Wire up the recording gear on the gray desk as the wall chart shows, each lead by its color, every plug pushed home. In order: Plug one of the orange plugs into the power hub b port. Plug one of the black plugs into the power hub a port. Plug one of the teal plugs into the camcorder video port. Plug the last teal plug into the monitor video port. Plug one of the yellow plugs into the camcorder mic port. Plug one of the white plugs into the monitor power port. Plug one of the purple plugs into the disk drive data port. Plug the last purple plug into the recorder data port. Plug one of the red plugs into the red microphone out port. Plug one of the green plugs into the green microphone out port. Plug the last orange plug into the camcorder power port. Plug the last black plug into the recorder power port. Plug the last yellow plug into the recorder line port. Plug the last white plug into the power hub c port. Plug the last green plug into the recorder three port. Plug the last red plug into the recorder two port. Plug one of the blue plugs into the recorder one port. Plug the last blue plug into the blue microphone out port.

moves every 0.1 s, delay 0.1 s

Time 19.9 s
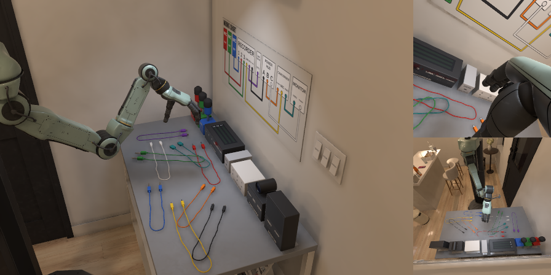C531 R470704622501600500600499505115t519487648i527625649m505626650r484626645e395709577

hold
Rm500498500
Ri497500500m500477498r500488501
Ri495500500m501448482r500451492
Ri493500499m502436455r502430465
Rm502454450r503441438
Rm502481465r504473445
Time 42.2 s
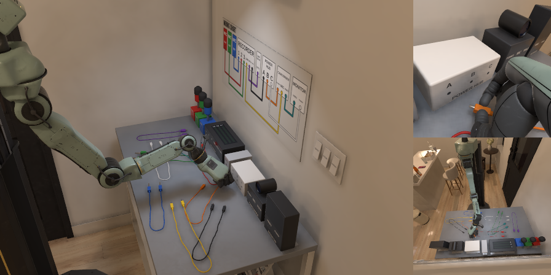C531 R517770592526593525573498432000t522540628i525567631m508553577r487551568e402728554

R505499497499515499500
R505498497499515499500
R504499497499515499500
R505499496500515499500
R505499496500515499500
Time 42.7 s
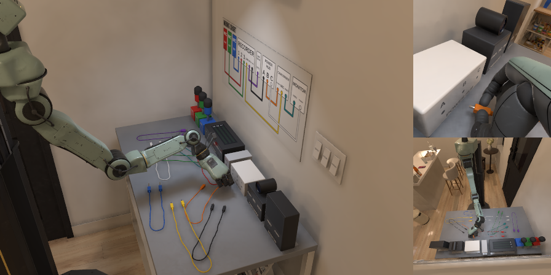C531 R521769590534593515550495414000t522540628i525567631m508553577r487551568e407722561

R505499497499513499500
R504499498499511500500
R503499499500508500500
R502499499500505500500
hold
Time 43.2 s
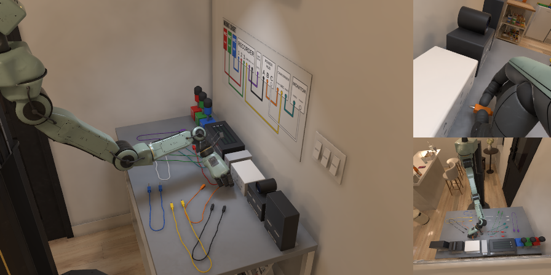C531 R523769588538592507531495405000t522540628i525567631m508553577r487551568e414715566

hold
hold
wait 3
R501500501500501500500
R502500502
R503500502500501500500
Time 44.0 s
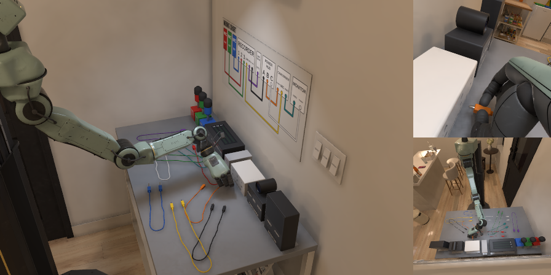C531 R523769588538592506529495405000t522540628i525567631m508553577r487551568e415714567

R504499502
R505499502500501500500
R504499502
R502500502500501500500
R501499501
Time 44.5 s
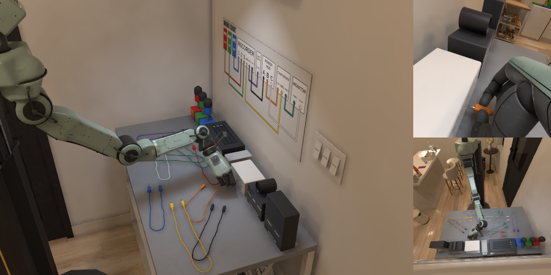C531 R526769589538592506528495404000t522540628i525567631m508553577r487551568e418711569

R501499500
R502500500
hold
R502500501
hold
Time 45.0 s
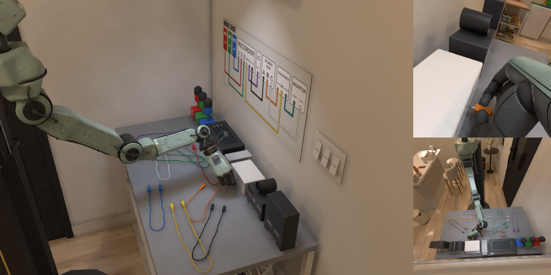C531 R526769590538592505527495404000t522540628i525567631m508553577r487551568e419709570

R502500501
hold
R502499501
hold
R502500501
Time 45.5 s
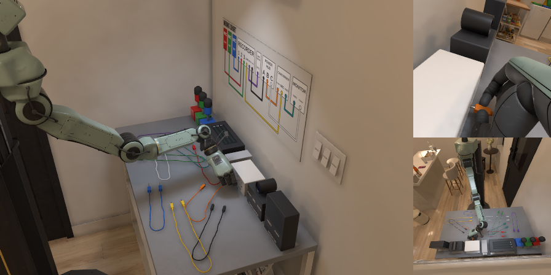C531 R527769590538592505527495404000t521541628i525567631m508553577r487551568e420708570

R502500501
R503500501
R503500501
R503500501
R503501502
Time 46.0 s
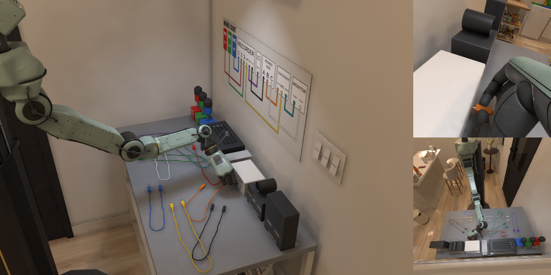C531 R528769590538592505527495404000t521541628i525567631m508553577r487551568e421707570

R503501502
R503500502
R504500502
Rt503506498m500501499r500501500
R504501502
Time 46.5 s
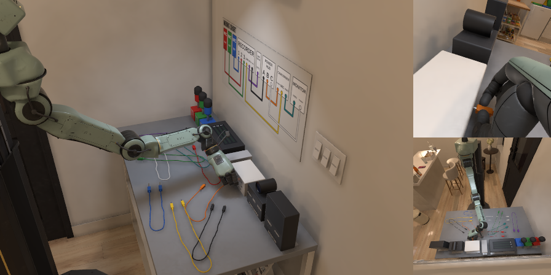C531 R528769590538592505527494404000t520541628i525567631m508553577r487551568e422706571

hold
R500500500
hold
hold
hold
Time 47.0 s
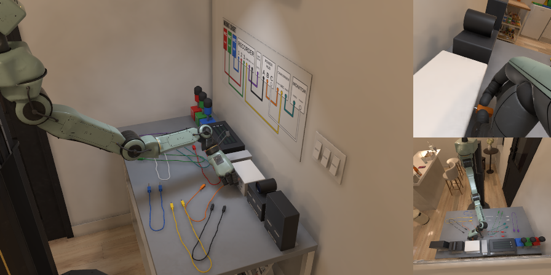C531 R529769590538592505527495404001t521541628i525567631m508554576r487552568e422706571

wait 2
R500500501t503507498i502492496
Rt503511496i502489494m500499501
Rt503512495i502488493
hold
Rm500501499
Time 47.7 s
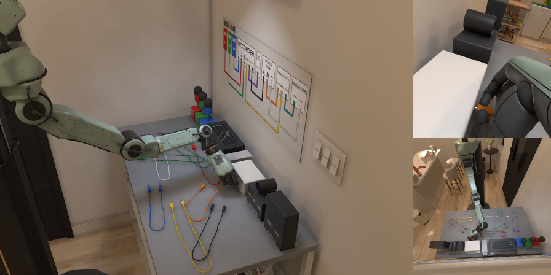C531 R528769590538592505527495404000t522541628i524567631m508554576r487552568e422706571

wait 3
R501500501
R502500501
R502500502
R503500502
R504500502
R504500502
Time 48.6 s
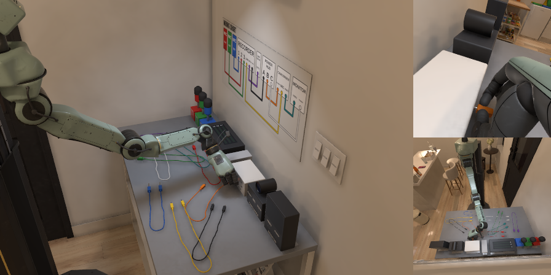C531 R529769590538592505527494404001t521541628i524567631m508555575r487552568e422705571

R504500502
R504500503
R505500503
hold
R504501502
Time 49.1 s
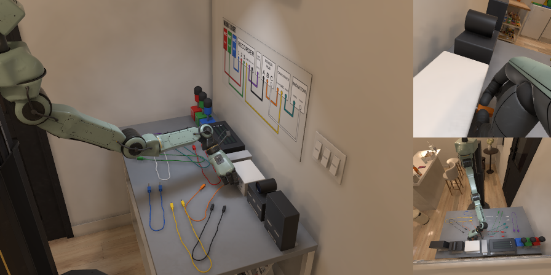C531 R529769591538592505527494404000t521541628i524567631m508555575r487552568e423704572

hold
R503500502
hold
hold
R502500502
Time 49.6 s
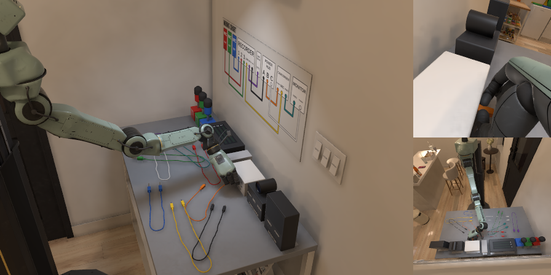C531 R530769591538592505527494404000t521541628i524567631m508555575r487552568e424703572

R501500501
R500500501
hold
hold
hold
hold
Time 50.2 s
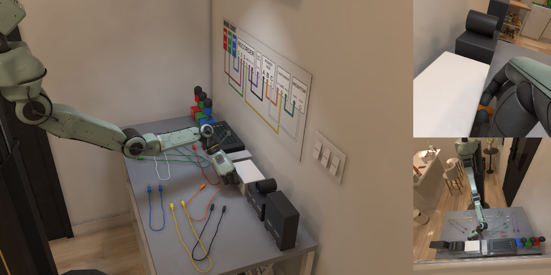C531 R530769591538592506527495404000t521541628i524567631m508555575r487552568e423704572

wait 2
R499501500
hold
R498501499
hold
R498500499
hold
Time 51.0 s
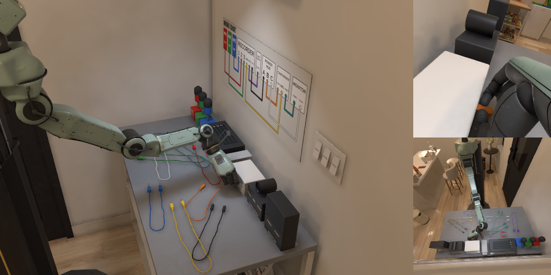C531 R529769591538592506527495404001t522541628i525567631m508555575r487552568e423705571

hold
hold
hold
R500499500
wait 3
Rt502507497i502492496
Rt500501499i500499499
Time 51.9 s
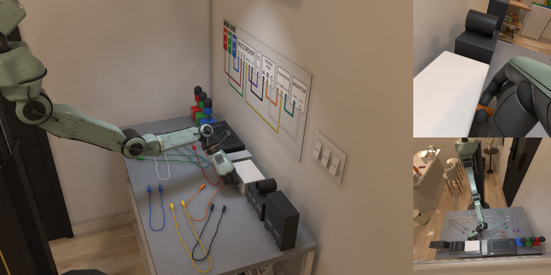C531 R529769591538593505527495404001t522541628i525567631m508555575r487552568e423705571

Rt500499500i500501500
hold
Rt500499500i500501500
Rt500499500i500501500
Rt500496500i499504499
Rt501494500i499508499m500499506r500498505
Rt500496500m500497509r500497507
Rt500499500m500498509r500497508
Rt500502500i500501500m500500507r500499507
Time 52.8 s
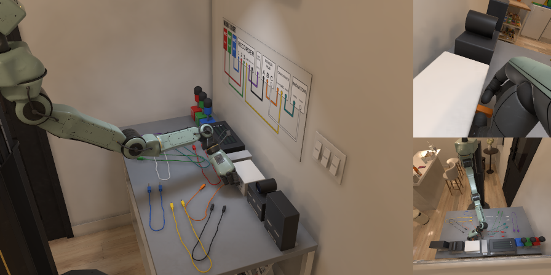C531 R529768591538592505527495404011t522534629i524575631m508553581r487549572e423705571

Rm500501505
Rr500500503
Rt500501500m500500502
hold
R499499499
R497495499
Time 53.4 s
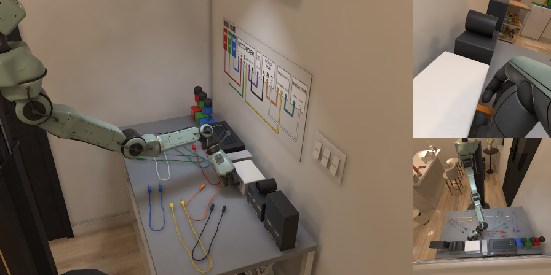C531 R529768591538592505527495404009t522536629i524577631m508552589r487548579e423705571

R495490498
R493484496
R492483493500498500500
R491488489500493500500
R490495485499488500500
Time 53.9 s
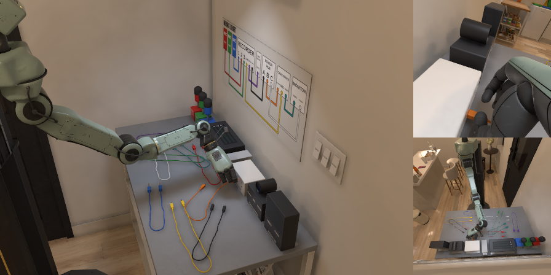C531 R527763590538592506528495404009t522536629i524577631m508552589r487548580e418711569

R489500483499485500500
R489502482499485500500
R489502482499485500500
R490502482500485500500
R490503482500485500500
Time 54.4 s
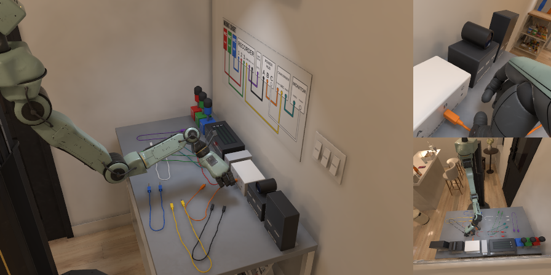C531 R520761580534593514553493415009t522536629i524577631m508552589r487548580e405725556

R489503481499485500500
R489503482499485500500
R489503483500485500500
R490503482500485500500
R490502482500485500500
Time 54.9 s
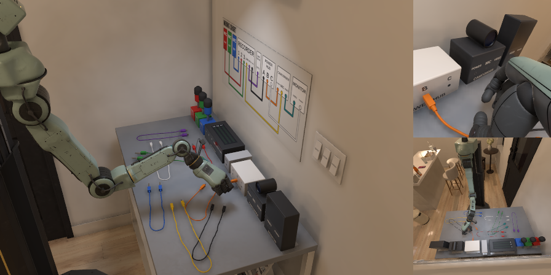C531 R514763571528593523576493435009t522536629i524577631m508552589r487548580e394733545

R489502482500485500500
R489502482499486500500
R490502482499486500500
R490503482500485500500
R490505483500485500500
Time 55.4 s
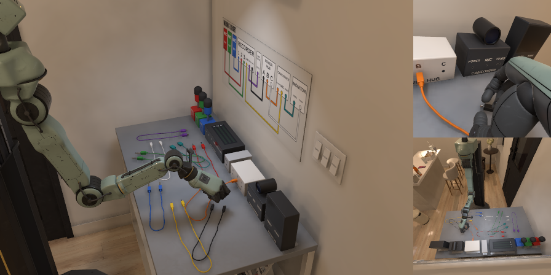C531 R507764561521594529591492459009t522536629i524577631m508552589r487548580e385737536

R492507486500487500500
R495513490500492500500
R497517495500496500500
R499515498
R499511499
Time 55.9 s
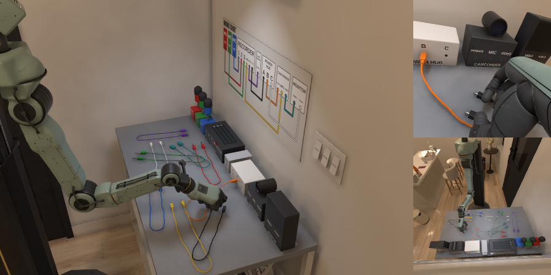C531 R503770555515594532597492478009t522536629i524577631m508552589r487548580e381739532

hold
R500501500
hold
hold
hold
R500501501
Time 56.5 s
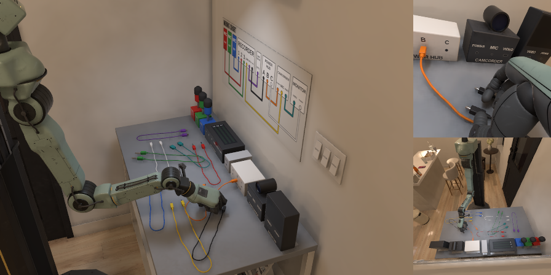C531 R503772555515594532597492478009t522536629i524577631m508552589r487548580e380739532

R500502502
R500503503500499501500
R500504503
R501505502
R500505501
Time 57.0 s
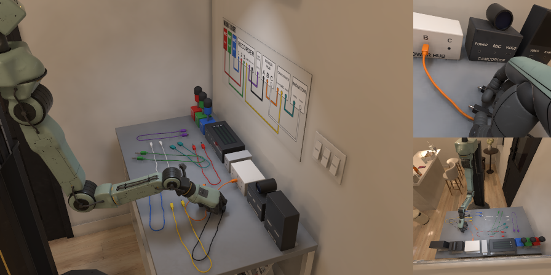C531 R503774556513594532598493479009t522536629i524577631m508552589r487548580e381739532

R500504500
R500503500
R500502500
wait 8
Rt499500501
R500501500500500501500
R500502500500500502500
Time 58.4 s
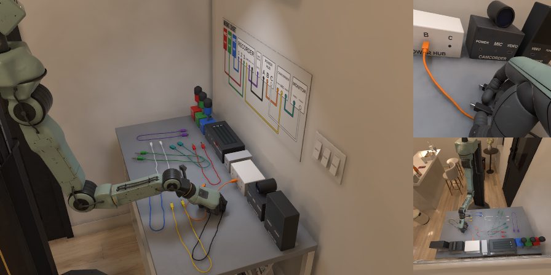C531 R503775556514594532598493479009t522537628i524577631m508552589r487548580e381739532

R500502500500500503500
R500502500501500504500
R501503500501500504500
R501502500500500503500
R500502500500500502500t500499501
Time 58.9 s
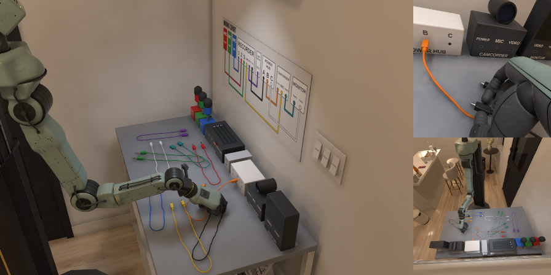C531 R503776556508594533598499479008t522537629i524576630m508552589r487548580e384738532

hold
hold
Ri500499500
Rt499503500i500496500
Rt500504500i501495500
Ri501495500
